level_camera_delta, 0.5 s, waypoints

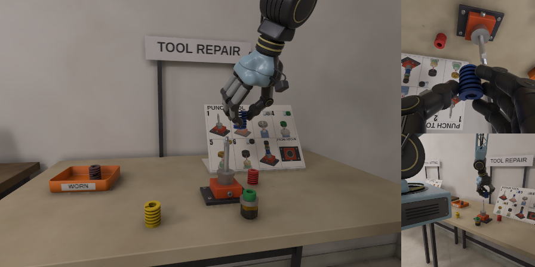R 119 48 593, -19 85 48, -95 -3 -32, 31, tips 0 -25 175, 30 19 176, 0 30 179, -30 18 176. Camera 1124, 0 18 98, 100 -1 0

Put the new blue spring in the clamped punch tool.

R466515503500496500485t500509497i500500500m500487496r500500500
